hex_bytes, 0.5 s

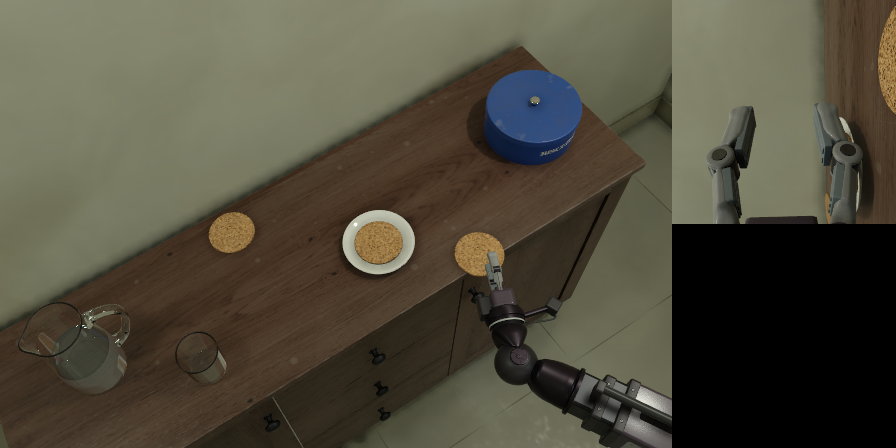R 184 1179 578, -10 2 99, 0 100 -2, 35. Camera 1286, -8 86 50, 100 9 0

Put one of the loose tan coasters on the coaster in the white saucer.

7FEA798018008008007FF
